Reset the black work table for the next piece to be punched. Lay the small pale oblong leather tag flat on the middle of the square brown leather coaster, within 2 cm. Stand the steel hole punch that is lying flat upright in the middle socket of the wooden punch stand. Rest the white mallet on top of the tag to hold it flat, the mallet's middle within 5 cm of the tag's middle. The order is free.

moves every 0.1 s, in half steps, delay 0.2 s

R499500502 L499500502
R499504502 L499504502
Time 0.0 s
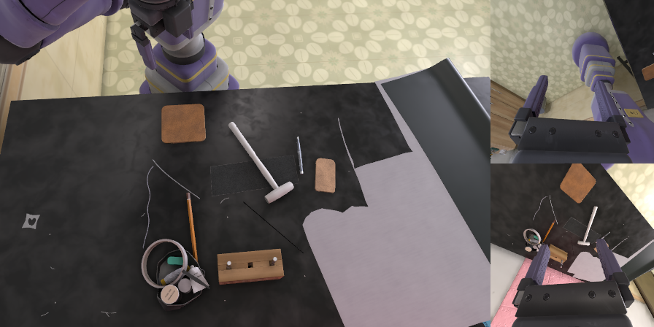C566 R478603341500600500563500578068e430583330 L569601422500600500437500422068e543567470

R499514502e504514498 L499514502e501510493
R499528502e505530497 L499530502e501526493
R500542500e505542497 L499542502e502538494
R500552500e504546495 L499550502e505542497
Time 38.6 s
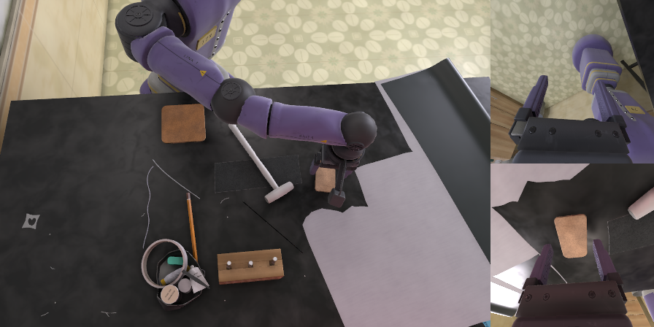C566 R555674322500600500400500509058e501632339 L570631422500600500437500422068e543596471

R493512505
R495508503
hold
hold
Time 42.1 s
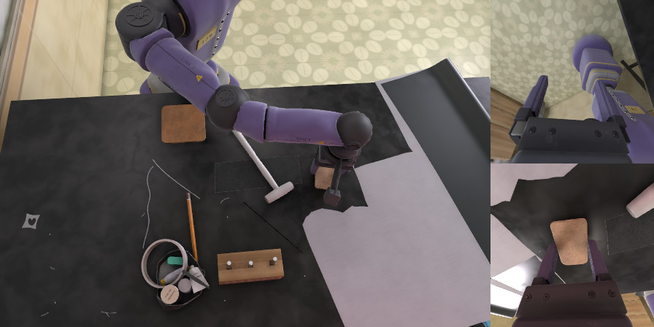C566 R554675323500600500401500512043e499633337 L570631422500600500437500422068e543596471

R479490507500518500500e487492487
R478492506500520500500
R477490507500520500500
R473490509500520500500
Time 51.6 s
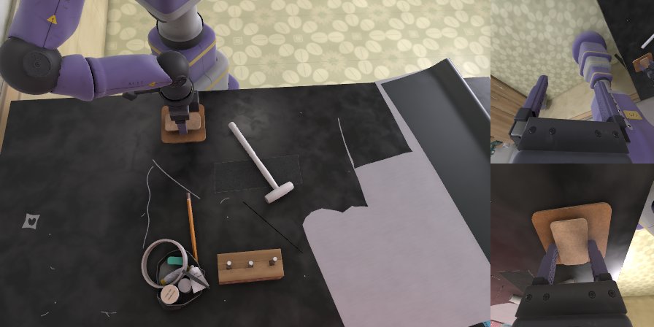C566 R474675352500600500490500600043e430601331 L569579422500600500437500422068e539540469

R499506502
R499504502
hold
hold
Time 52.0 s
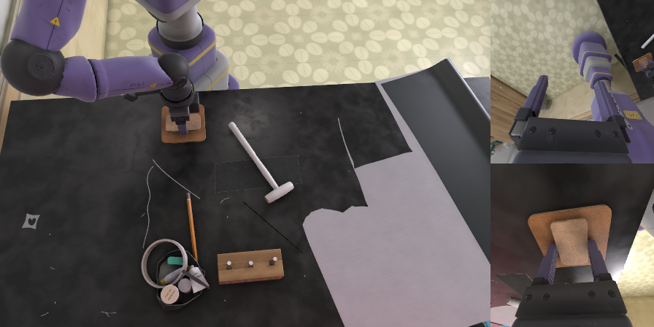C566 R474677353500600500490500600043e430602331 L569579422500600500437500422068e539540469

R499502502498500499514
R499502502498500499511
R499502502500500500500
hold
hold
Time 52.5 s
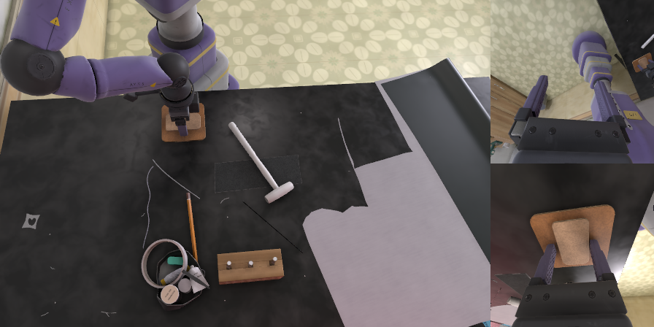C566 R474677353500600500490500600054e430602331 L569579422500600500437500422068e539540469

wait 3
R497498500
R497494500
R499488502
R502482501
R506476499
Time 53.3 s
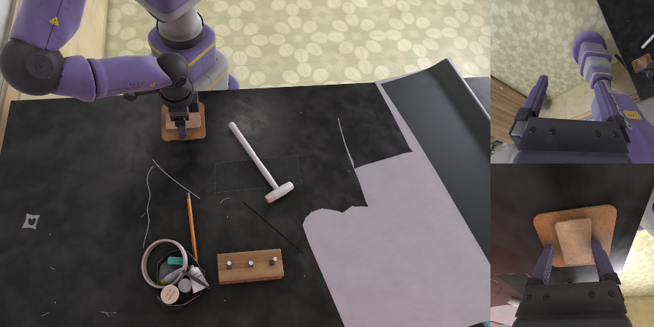C566 R474676353500600500490500600054e430602331 L570579422500600500437500422068e539540469

R509472495500502500500
R516474490500512500500
R523478487500524500500
R528482481500530500500e522496492
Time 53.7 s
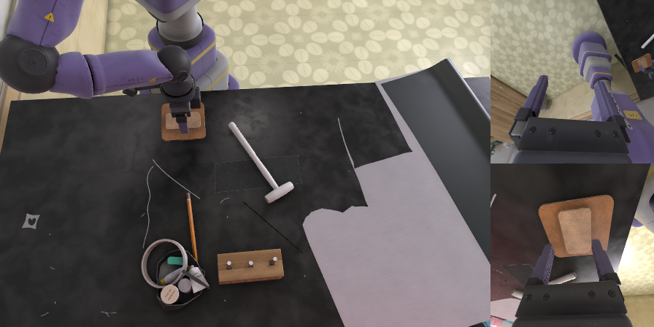C566 R476671352500600500492500600054e429600331 L569579422500600500437500422068e539540469

R534482476500530500497e525496491
R539484477500530500500e529500492
R540486475498532499500
R545490472498532499497
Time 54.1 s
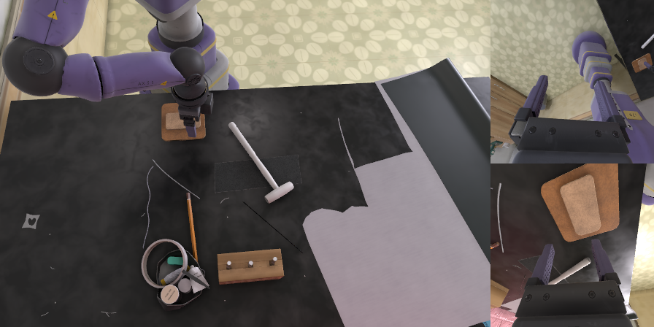C566 R483667347500600500514500599053e433599329 L570579422500600500437500422068e539540469

R548492469500532500500
R553494465500532500497
R556498465498532499500
R560500463498530499497
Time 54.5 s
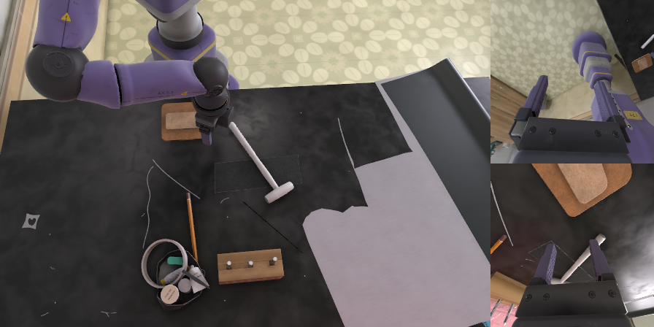C566 R493665340499600500538500592045e440600328 L570579422500600500437500422068e539540469

R558502462498530499500
R555506462498532499497
R552506462500532497500
R546508467498532499497
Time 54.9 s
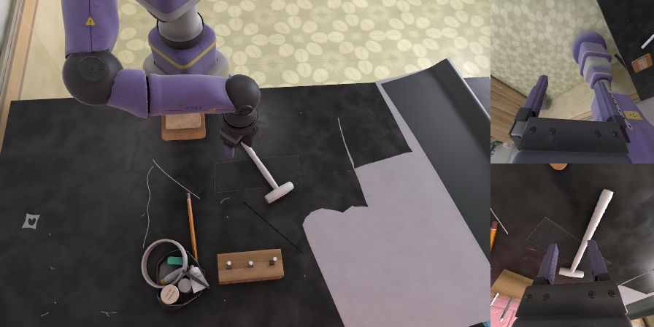C566 R507666332499600500559500581039e451603329 L570579422500600500437500422068e539540469

R541510471498532499500
R534514479498530499497
R527514485498526499500
R517514488498518499497
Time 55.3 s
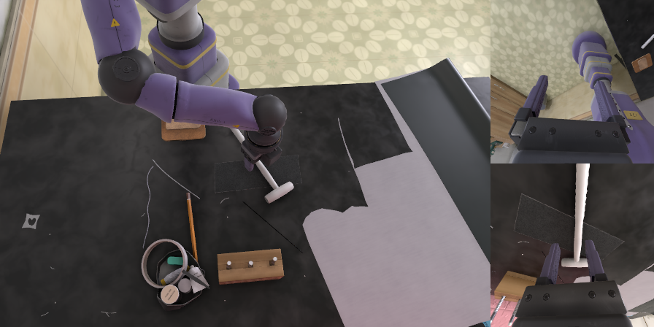C566 R517668325500600501577500564033e462605331 L570579422500600500437500422068e539540469

R509512492498508499500
R502506497498502499500
R500502500
hold
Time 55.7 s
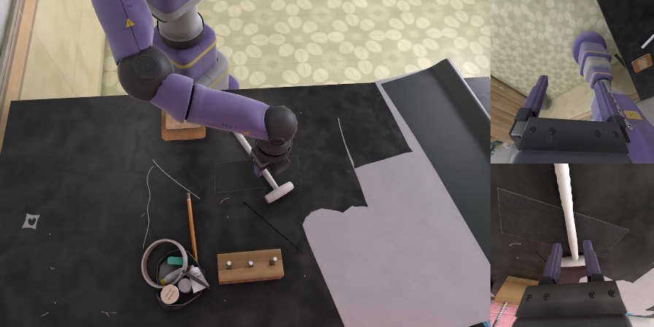C566 R521671322500600500584500554030e468607334 L570579422500600500437500422068e539540469

R497500500
hold
hold
R499504502
R499510502
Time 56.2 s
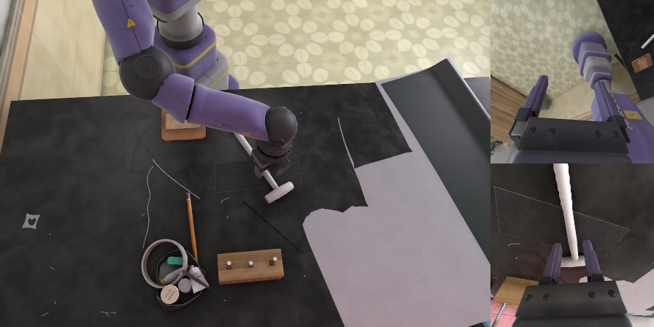C566 R521672322500600500584500554030e469607334 L570579422500600500437500422068e539540469

R499514502
R496516502
R496516502
R497512500
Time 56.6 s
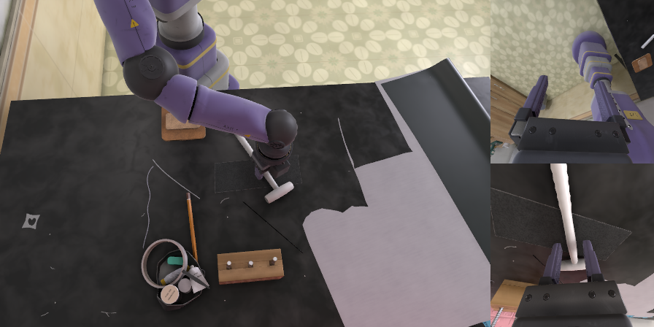C566 R522675322500600500584500554030e470608335 L570579422500600500437500422068e539540469

hold
R499500502
R498498503498500499493
R496498502
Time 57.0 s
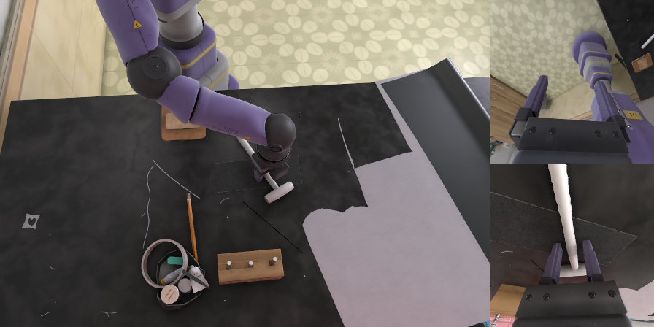C566 R522677322500600500584500554030e470609336 L570579422500600500437500422068e539540469

R497498500501500498493
R497498500
R496498502500500500493
hold
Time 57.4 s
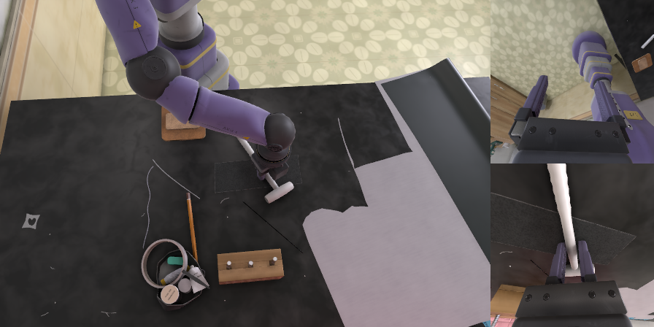C566 R522677322501600500584499554018e470610336 L570579422500600500437500422068e539540469

R496498502500500500495
hold
hold
R497498500500500500504
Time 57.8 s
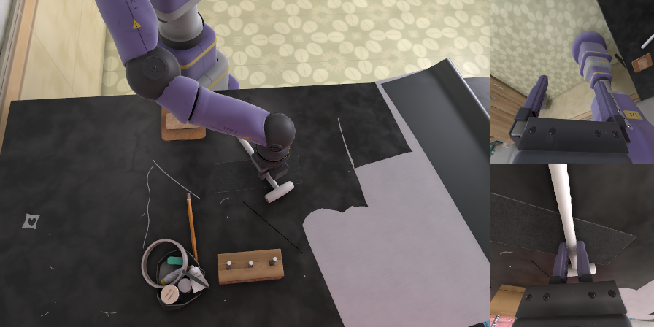C566 R522677322501600500584499554012e470610336 L570579422500600500437500422068e539540469

hold
hold
R498498503
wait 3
R496492502
R496484502
R496478502
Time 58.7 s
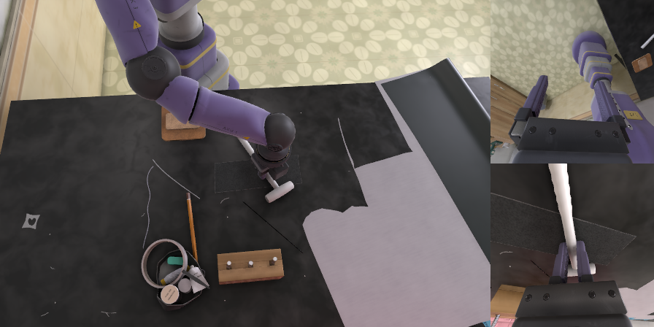C566 R522677322501600500584500554012e470610336 L570579422500600500437500422068e539540469

R495476503
R491476505e496486489
R489478507
R491482505
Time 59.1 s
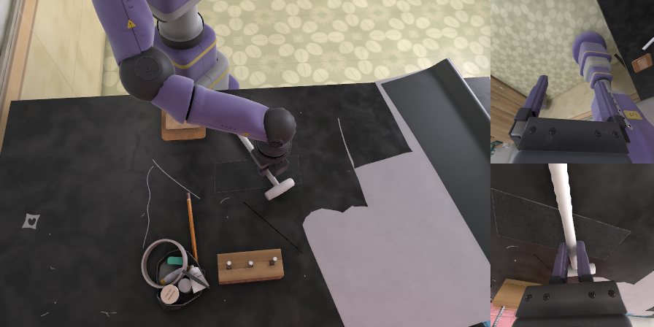C566 R521673322501600500584500554012e468608335 L570579422500600500437500422068e539540469

R493488505
R495492503
hold
hold
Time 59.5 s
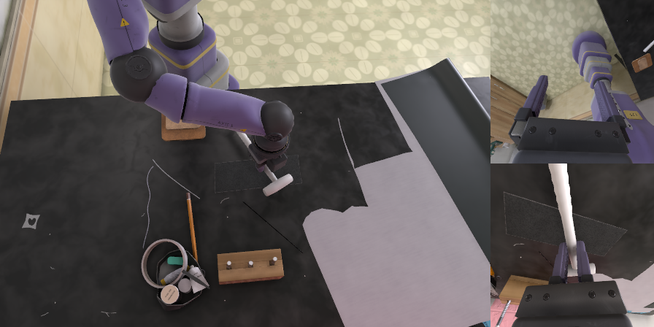C566 R520670323501600500584499554012e466606332 L570579422500600500437500422068e539540469

hold
R495498503500498500500
R491498505500496500500
R484498508500494500500
R477496513500490500500
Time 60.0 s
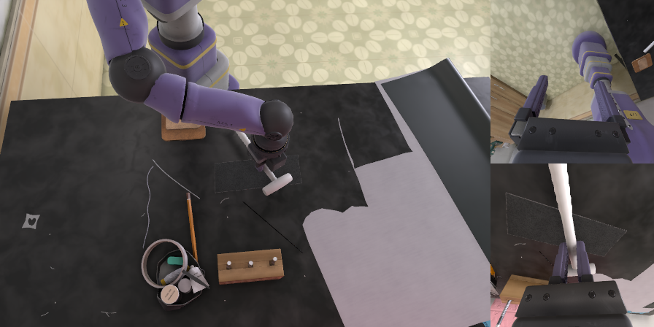C566 R519669324501600500583500555012e466606332 L570579422500600500437500422068e539540469

R470494519500484500500
R464492523500482500500
R459492526502478501500
R455494528502476501500
